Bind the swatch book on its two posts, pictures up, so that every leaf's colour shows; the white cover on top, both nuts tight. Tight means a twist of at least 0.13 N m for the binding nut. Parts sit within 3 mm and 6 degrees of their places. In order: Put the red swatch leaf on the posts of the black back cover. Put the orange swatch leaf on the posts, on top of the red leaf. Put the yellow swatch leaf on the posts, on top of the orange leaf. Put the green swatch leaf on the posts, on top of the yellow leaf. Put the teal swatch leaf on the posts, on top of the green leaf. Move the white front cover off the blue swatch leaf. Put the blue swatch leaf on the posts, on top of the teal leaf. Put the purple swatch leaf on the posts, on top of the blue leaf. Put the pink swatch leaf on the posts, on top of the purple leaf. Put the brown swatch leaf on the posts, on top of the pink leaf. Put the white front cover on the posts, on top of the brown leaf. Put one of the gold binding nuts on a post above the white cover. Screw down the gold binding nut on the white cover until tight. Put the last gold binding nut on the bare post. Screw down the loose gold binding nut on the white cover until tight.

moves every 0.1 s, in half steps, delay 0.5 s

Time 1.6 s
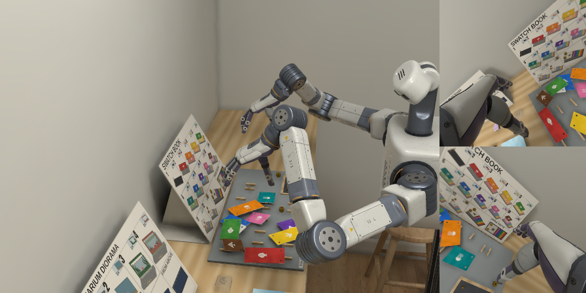C525 R532695696500600500402500520096t515488623i521606624m504606625r487607622l472604602e596693747 L515685588500600500598500480096t515512623i521394624m504394625r487393622l472396602e554694526

hold
R500496500 L500496500
R500486500e500486500 L500486500e500486500
R500472500e500470500 L500472500e500472500
R500456500e500458500 L500458500e500460502
R500446500e498450498 L500446500e498450504
R500442500e498448498 L500444500e498446502
R500452500e500454500 L500452500e500452500
R500454500e500454500 L500454500e500454500
R500454500e500452500 L500452500e500452500
R500454500e500454500 L500454500e500454500
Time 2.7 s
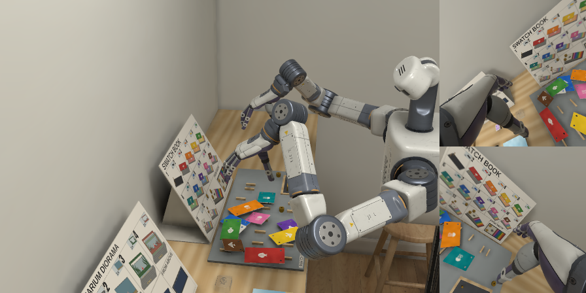C525 R532688696500600500402500520096t515488623i521606624m504606625r487607622l472604602e596685747 L515678588500600500598500480096t515512623i521394624m504394625r487393622l472396602e553687526

R500458500e500458500 L500456500e500458500
R500456500e500456500 L500456500e500456500
R500456500e500454500 L500454500e500454500
R500458500e502458500 L500460500e500458498
R500460500e500460500 L500460500e500460500
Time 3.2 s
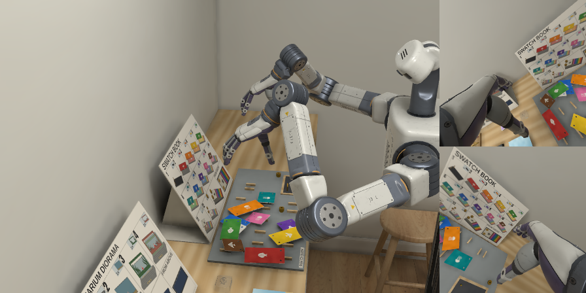C525 R531675696500600500402500520096t515488623i521606624m504606625r487607622l472604602e596673747 L515666588500600500598500480096t515512623i521394624m504394625r487393622l472396602e553675526

R500462500e500462500 L500462500e500462500
R500468500e502466502 L500466500e502466498
R500480500e504474502 L500480500e505474494
hold
hold
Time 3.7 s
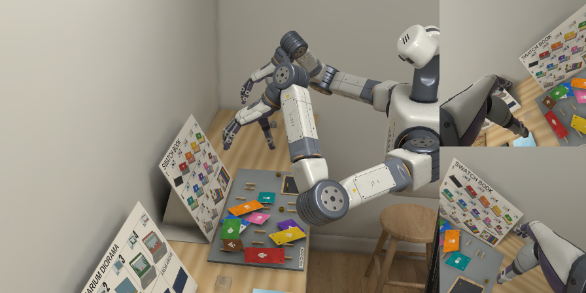C525 R531665696500600500402500520096t515488623i521606624m504606625r487607622l472604602e596663747 L515655588500600500598500480096t515512623i521394624m504394625r487393622l472396602e553665526

hold
hold
hold
B500501500
B500507500
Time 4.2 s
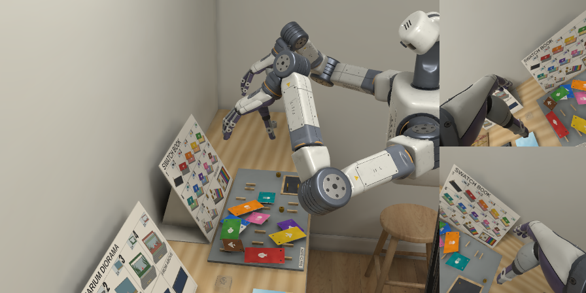C525 R532660696500600500402500520096t515488623i521606624m504606625r487607622l472604602e596658747 L515650588500600500598500480096t515512623i521394624m504394625r487393622l472396602e554659525

B500519500
B500533500
B500544500
B500553500
B499560500
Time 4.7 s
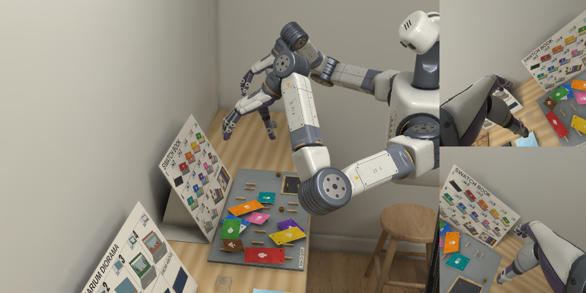C525 R531660696500600500402500520096t515488623i521606624m504606625r487607622l472604602e596658746 L515650587500600500598500480096t515512623i521394624m504394625r487393622l472396602e554659524

B499562499
B500561499
B500556500
B500550500
B500540500
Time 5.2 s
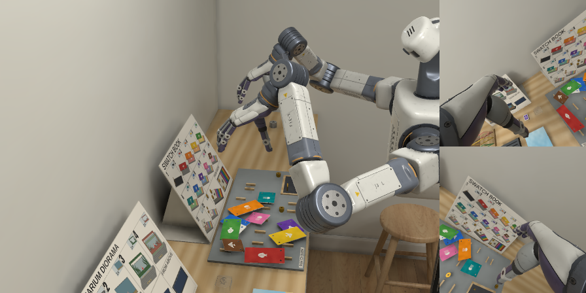C525 R526660671500600500402500520096t515488623i521606624m504606625r487607622l472604602e591658722 L510650563500600500598500480096t515512623i521394624m504394625r487393622l472396602e549659500

B499527500
B500513500
hold
hold
hold
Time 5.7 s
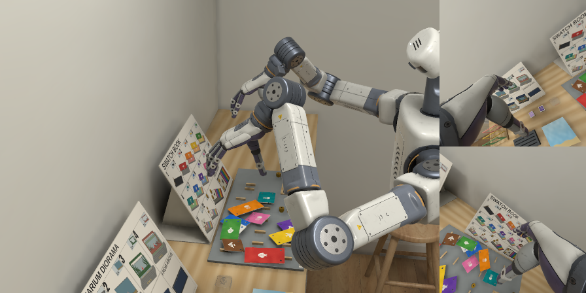C525 R520659642500600501402500520096t515488623i521606624m504606625r487607622l472604602e586658694 L504650533500600501598500480096t515512623i521394624m504394625r487393622l472396602e543659472

hold
hold
hold
hold
hold
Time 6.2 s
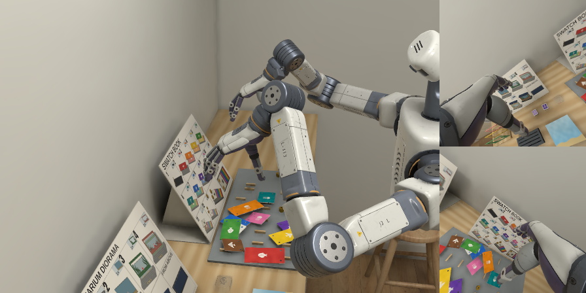C525 R520660641500600500402500520096t515488623i521606624m504606625r487607622l472604602e585658691 L503650532500600500598500480096t515512623i521394624m504394625r487393622l472396602e542659469

hold
hold
hold
Rm500498500
Ri498500500m500481499r500489501l500498501
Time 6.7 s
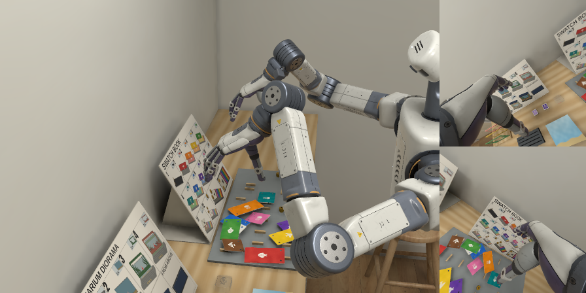C525 R520660640500600500402500520096t515488623i521606624m504606625r487607622l472604602e585658691 L503650531500600500598500480096t515512623i521394624m504394625r487393622l472396602e542659469

Ri496500500m500456485r500458494l502476507
Ri495500500m502445462r502436467l506446496
Rm502458456r503449447l507439468
Ri498500500m502482468r502476456l504462454
Rl502488463
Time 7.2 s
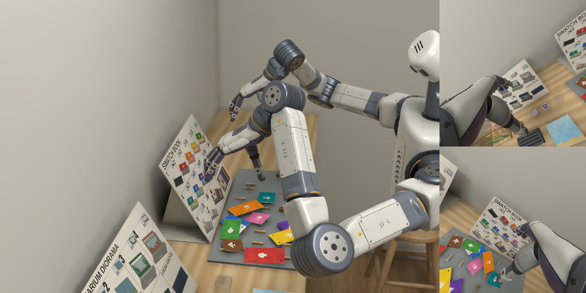C525 R520660640500600500402500520096t515488623i521606624m504601625r487604622l472604603e585658691 L503650531500600500598500480096t515512623i521394624m504394625r487393622l472396602e542659469

Rm500499494l500500483
Rt500501500i500499500m500500496r500501495l501500494
R500506496500502500500t500512501i500489501
R501514490502508500500t500514501i500488501e498498500
R504530476502518502500t500514499i499485495e496490498
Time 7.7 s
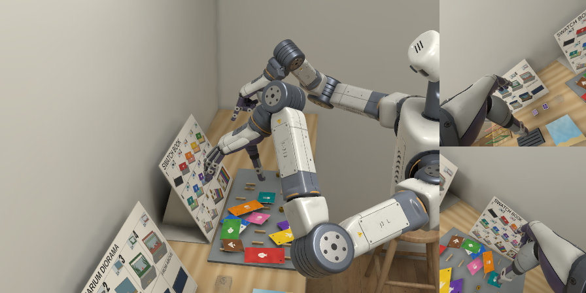C525 R520660640500600500402500520071t515488623i516605624m506544579r490540571l478539565e585658691 L503650531500600500598500480096t515512623i521394624m504394625r487393622l472396602e542659469

R506548462504528502500t500511493i499490494e491476493
R507566450506536503500i500493492e479472486
R507580444508544505500t500503494e468466473
R508586440506548505500t500501498i500499500e456462458
R506584440506548505500t501500498i500500499e449462449
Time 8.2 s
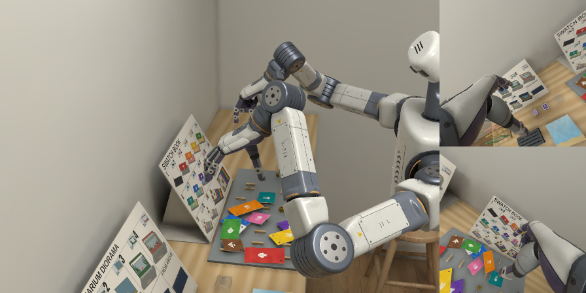C525 R520662638500600501403499526051t515502624i515591624m506544575r490540566l479539559e584657690 L503650531500600500598500480096t515512623i521394624m504394625r487393622l472396602e542660469

R506584440505546507500t499501498e442464434
R508584440505546507500t499500499e439466422
R512586439505550509500e436470408
R510590435505552509500e435480396
R509594428505554511500e437486380
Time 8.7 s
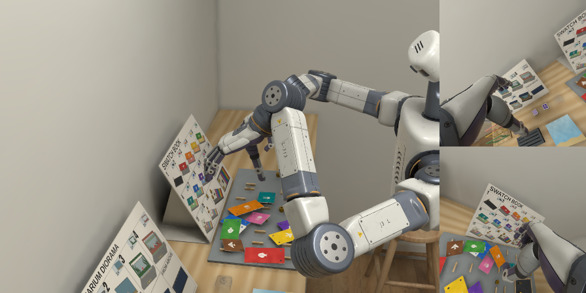C525 R522681625498600507419494558040t516509617i515584618m506544575r490540566l479539559e576649683 L503650531500600500598500480096t515512623i521394624m504394625r487393622l472396602e542659469

R507602424505558511500e441490360
R507606424505560513500e450502351
R505604428505558514500e462538364
R506598434503554514500e475586397
R505586442501546512500e489600425
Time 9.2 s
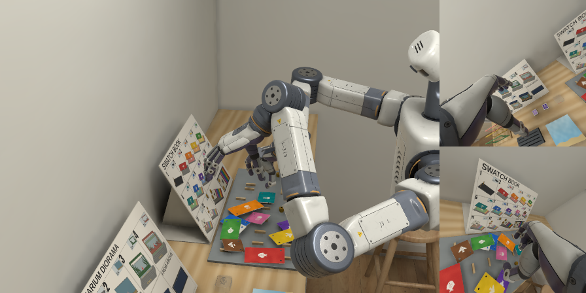C525 R524703609495599513450486586040t515509616i515584616m506544575r490540566l479539559e561643659 L503650531500600500598500480096t515512623i521394624m504394625r487393622l472396602e542659469

R504572456501536510500
R503556468501524508500
R504544478502516504500
R503534486500508502500
R501524494500504502500e503524492
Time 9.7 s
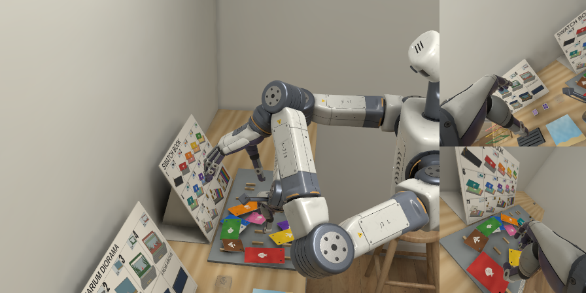C525 R525728593492598520497480598040t515509616i515584616m506544575r490540566l479539559e552655630 L503650531500600500598500480096t515512623i521394624m504394625r487393622l472396602e542659469

R498516500e502522498
R500510500
R500504500
hold
hold
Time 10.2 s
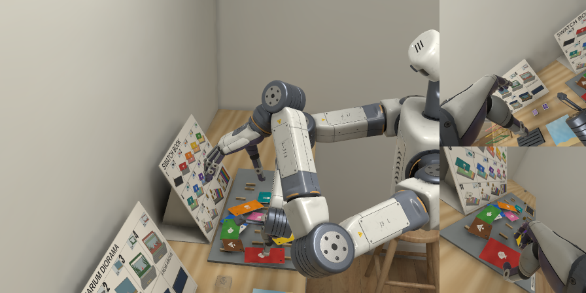C525 R526738588491597522511479597040t515509616i515584616m506544575r490540566l479539559e553665621 L503650531500600500598500480096t515512623i521394624m504394625r487393622l472396602e542659469

hold
R500510498
R502520496498500500500
R504528496e506528503
R504532500e508538505
R504530502e508534505
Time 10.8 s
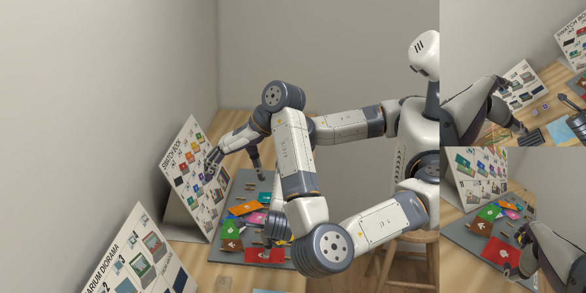C525 R526740588490597522511479597040t515509616i515584616m506544575r490540566l479539559e553667622 L503650531500600500598500480096t515512623i521394624m504394625r487393622l472396602e542659469

R502524504e506524503
R502516502
R502512502
hold
hold
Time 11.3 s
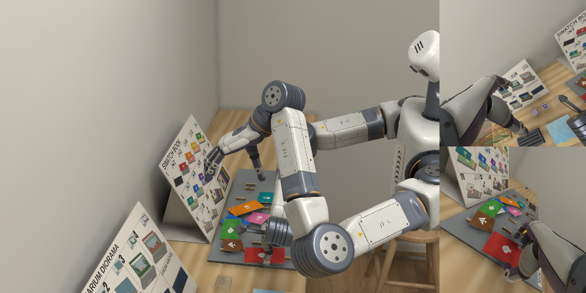C525 R526746587491597521511480597040t515509616i515584616m506544575r490540566l479539559e555673622 L503650531500600500598500480096t515512623i521394624m504394625r487393622l472396602e542659469

hold
Rt500501500i500498499
Rt500505500i500495500m500500498r500500499l500500499
Rt500508499i500492499m500500497r500500497l500500497
Rt500509499i500492499m500500497l501500497
Rt500509499m500500497r500500497
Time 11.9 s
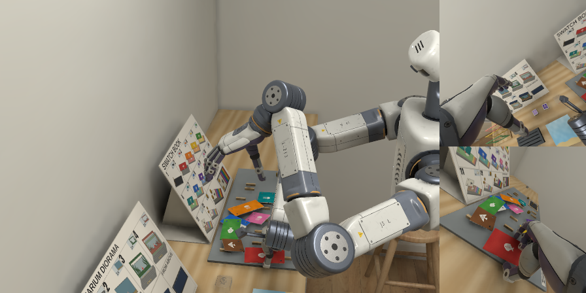C525 R527748587490597521511480597040t515509615i515584616m506544575r490540566l479539559e555675622 L503650531500600500598500480096t515512623i521394624m504394625r487393622l472396602e542659469

Ri501497499m500500497r500500497l501501497
R500498504t500506500i500501500m500500497
R500490504t500505500m500500497r500500497
R500480504t500506499i500501500m500500497r500501498l500501499
R500470504i500499500e493470505
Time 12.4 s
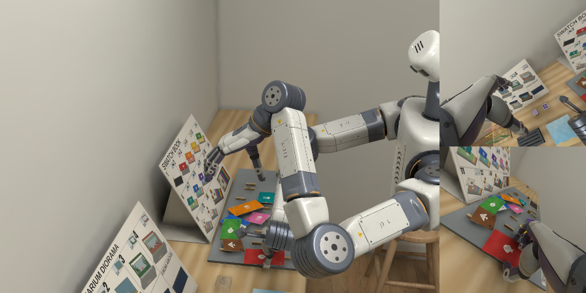C525 R527748587490597521511480597035t515511615i515577615m506544571r490540563l479539556e555675622 L503650531500600500598500480096t515512623i521394624m504394625r487393622l472396602e542659469

R500466502t500505499i500498499r500501499e492462501
R500470500t500503499i501497499m500500498r500501498l500501499e492464497
R500476498500498500500t500498496i500504498m500500508r500499506l500498506
R500484500t500498499i500503500m500499507r500499506l500498506
Rt500496497i500503496m500500507r500499506
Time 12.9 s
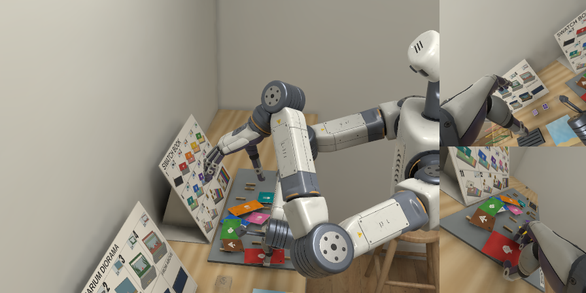C525 R527745588490597521511480597031t515515614i515578615m506544567r490541560l479541554e554673622 L503650531500600500598500480096t515512623i521394624m504394625r487393622l472396602e542659469

Rt500499500i500501500
Rt500503499i500497499m500500499r500500499l500501499
Rt500500499i499500500m500500501r500500501l500500501
Rt500502499i500497498m500500499r500500499l501500500
R500498500t500502499i500497498m500500498r500500498l501500499
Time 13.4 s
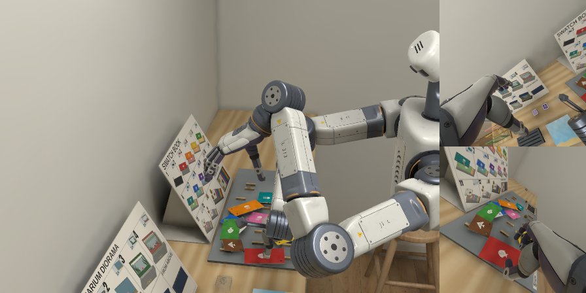C525 R527740588490597521510480597031t515515612i516579613m506543573r490540565l479539559e553667623 L503650531500600500598500480096t515512623i521394624m504394625r487393622l472396602e542659469

R500490500t500501502i500499501m500500499r500500498
R500478500t500496504i500504504m500500501r500500501l500501500e496478498
R500460500t500492505i500508505m500500502l500500502e494458497
R502448498i500507504m500500502e494448497
R502444498e496446500
R502452500e498452502
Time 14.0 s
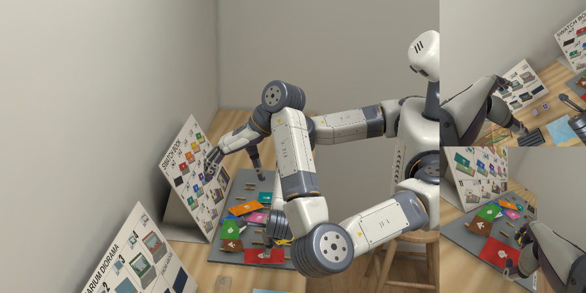C525 R527739588490597521510480597028t515517610i516576610m506544572r490540564l479539558e553667623 L503650531500600500598500480096t515512623i521394624m504394625r487393622l472396602e542659469

R500462502e500462500
R498474502
R498482500
R500490500
R500494500
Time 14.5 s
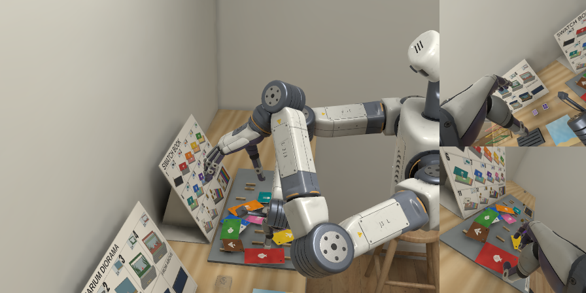C525 R527729588490597521510480597039t515510615i515584616m506543574r490540566l479539560e552655623 L503650531500600500598500480096t515512623i521394624m504394625r487393622l472396602e542659469

hold
hold
hold
hold
R502504498496502498500
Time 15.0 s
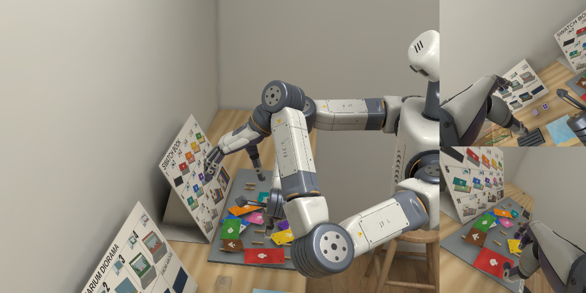C525 R527724588490597521510480597040t515509615i515585616m506543574r490540566l479539560e552652623 L503650531500600500598500480096t515512623i521394624m504394625r487393622l472396602e542659469

R509512493491502493500
R515520489485504489500e501506512
R522526484479506484500e501506514
R528532477470510479500e500512520
R537536467462512474500e501520528
R544536460457514470500e503526534
R549534452451518467500e504536539
